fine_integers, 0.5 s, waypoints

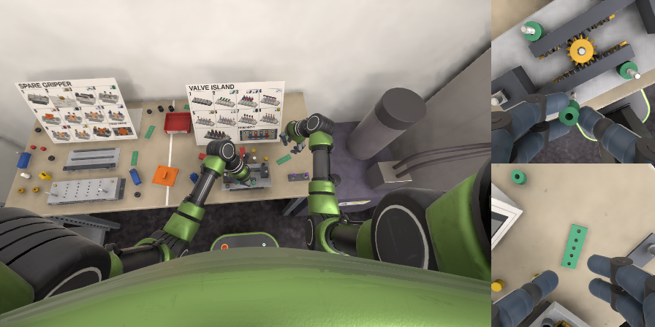R 519 -231 127, 0 0 -100, -68 -73 0, 25, tips 0 -22 145, 12 21 147, -12 21 147. L 382 1 102, 2 3 -100, -56 -83 -4, 5, tips 0 11 144, 12 -12 146, -12 -9 146. Base. Head -4 67. Camera 92 -5 965, 39 -3 -92, -7 -100 0
51910,-23135,12726,-29236,11463,-7,2536,0,-2164,14538,1151,2092,14688,-1151,2071,14679,38153,137,10234,-29702,9140,-212,473,0,1146,14446,1151,-1205,14602,-1152,-868,14575,0,0,0,-722,11639

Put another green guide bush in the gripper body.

51924,-23145,12709,-29237,11463,-3,2578,0,-2179,14543,1151,2084,14694,-1151,2106,14689,38168,110,9783,-29705,9147,-222,0,0,202,14090,1151,-80,14170,-1151,-175,14285,-13,-1,0,-722,11639
